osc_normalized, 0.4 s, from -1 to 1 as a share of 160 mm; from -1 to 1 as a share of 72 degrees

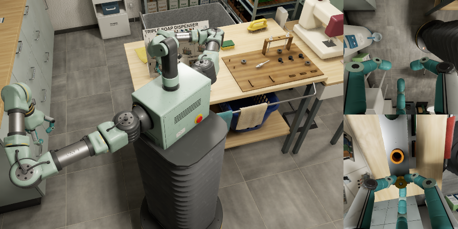R 419 -305 131, 0 0 -100, -28 96 0, 20, tips 0 -18 146, 18 7 146, -12 13 146. L 321 460 314, 0 0 -100, 0 -100 0, 44, tips 0 30 132, 26 -15 133, -26 -15 133. Base. Camera -606 554 1231, 51 -44 -74, -69 -72 -4

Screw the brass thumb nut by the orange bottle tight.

[-0.006, 0.000, 0.000, 0.000, 0.000, -0.056, 0.92, 0.000, 0.000, 0.000, -0.009, 0.018, 0.000, -0.013, -0.013, 0.002, 0.000, 0.000, 0.000, 0.000, 0.000, 0.000, 0.39, 0.000, 0.000, 0.000, 0.000, 0.000, 0.000, 0.000, 0.000, 0.000, 0.000, 0.000, 0.000]
